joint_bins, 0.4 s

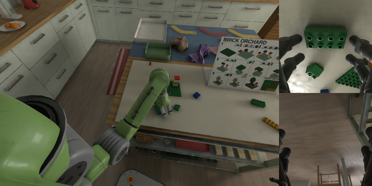R joints 52 -18 49 86 124 134 69, 306 -528 824, 3 -21 -98, 99 12 0, 126, tips 18 -74 147, 18 74 147, -18 74 147, -18 -74 147. L joints -14 -19 75 62 58 -137 -67, 497 63 893, 15 -14 -98, 71 70 0, 76, tips 19 46 147, 18 -46 146, -18 -46 147, -18 46 147. Torso joints 668. Base. Head 24 52. Camera 101 29 1508, 56 25 -79, 40 -92 0

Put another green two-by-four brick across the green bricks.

128 128 128 128 128 128 128 255 128 128 128 128 128 128 128 128 128 128 128 128 128 128 128 128 128 128 128 118 128 119 129 128 137 128 128 137 128 128 119 128 128 128 128 128 128 128
